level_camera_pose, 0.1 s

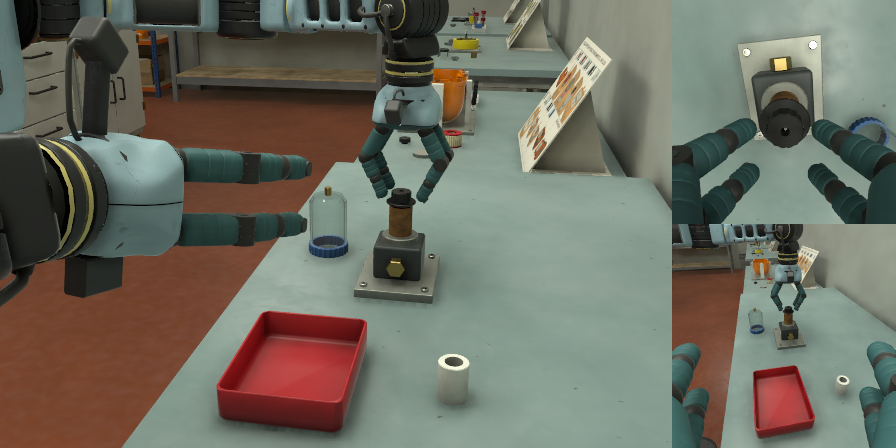R -91 147 463, 35 24 91, 93 1 -36, 112, tips 19 -66 131, 19 66 131, -19 66 131, -19 -66 131. L 89 285 890, 0 100 0, -95 0 31, 37, tips 18 27 131, 19 -27 131, -19 -26 131, -19 26 131. Base. Camera 410, 0 35 93, 100 0 0
R477537366535524591593501464112t500500500i500500500m500500500r500500500 L522571473500600500405500531037t500500500i500500500m500500500r500500500 B500500500

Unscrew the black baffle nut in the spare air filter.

L523571473500600500407500537037
